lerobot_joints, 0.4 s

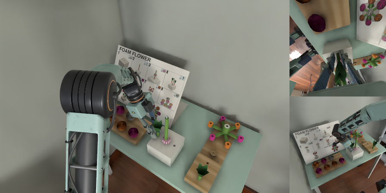R joints -26 33 4 99 -28 64 135, 476 121 103, 0 -44 -90, 100 0 0, 24. Torso joints 229. Base. Camera 84 -157 842, 53 43 -73, 58 -81 -6
{"j1.pos": -25.7, "j2.pos": 33.4, "j3.pos": 3.7, "j4.pos": 99.1, "j5.pos": -27.5, "j6.pos": 63.7, "j7.pos": 135.1, "grip.pos": 17, "t1.pos": 229.1, "forward.pos": 0.0, "left.pos": 0.0, "turn_left.pos": 0.0}

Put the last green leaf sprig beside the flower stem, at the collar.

{"j1.pos": -26.1, "j2.pos": 32.7, "j3.pos": 3.9, "j4.pos": 98.1, "j5.pos": -27.0, "j6.pos": 65.3, "j7.pos": 134.8, "grip.pos": 19, "t1.pos": 229.2, "forward.pos": 0.1, "left.pos": 0.1, "turn_left.pos": 0.0}
